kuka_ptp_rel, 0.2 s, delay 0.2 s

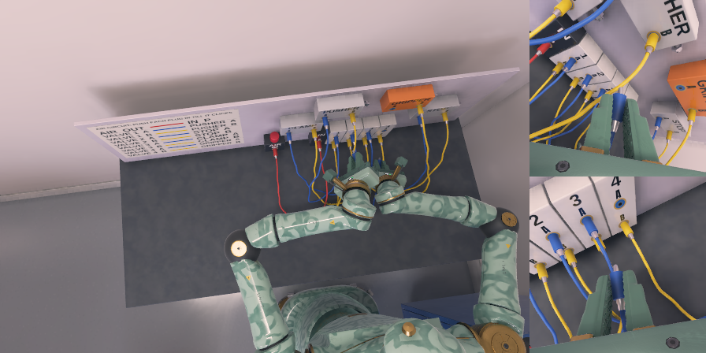R joints 89 30 -86 105 71 -111 -54, 612 -143 154, 66 -20 -73, -27 -96 1, 13. L joints 102 19 -80 106 70 -93 -30, 601 -24 309, 78 -27 -57, 22 -72 66, 12. Torso joints 251. Base. Camera 354 263 1305, 23 -3 -97, -13 -99 0

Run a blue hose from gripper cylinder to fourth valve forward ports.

R: PTP_REL {A1 -1.25, A2 3.42, A3 0.51, A4 -3.92, A5 -4.12, A6 13.29, A7 -13.31}
R: GRIP(0.0)
L: PTP_REL {A1 -1.55, A2 -5.58, A3 0.79, A4 -11.65, A5 -3.42, A6 13.04, A7 -10.94}
L: GRIP(0.5)
